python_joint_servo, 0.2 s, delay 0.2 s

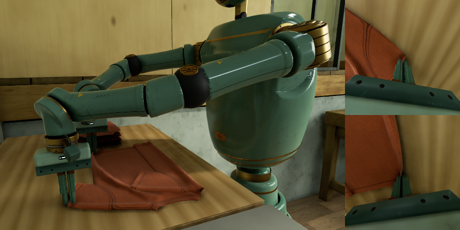R joints 93 31 -104 78 -117 85 -66, 564 -196 815, 0 -1 -100, 100 -1 0, 3. L joints 80 0 -64 28 91 -103 -33, 644 114 814, -2 1 -100, 100 0 -2, 4. Torso joints 279. Base. Camera 623 689 1111, -38 -90 -19, -92 39 -1
right.servo_j([1.619, 0.541, -1.817, 1.359, -2.045, 1.487, -1.155])
right.gripper.move(0.003)
left.servo_j([1.405, -0.008, -1.119, 0.485, 1.582, -1.796, -0.570])
left.gripper.move(0.004)
torso.move(0.279)
base.move(0.000, 0.000, 0.000)

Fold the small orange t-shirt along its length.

right.servo_j([1.642, 0.563, -1.819, 1.408, -2.047, 1.505, -1.140])
right.gripper.move(0.004)
left.servo_j([1.382, 0.090, -1.104, 0.728, 1.645, -1.932, -0.395])
left.gripper.move(0.005)
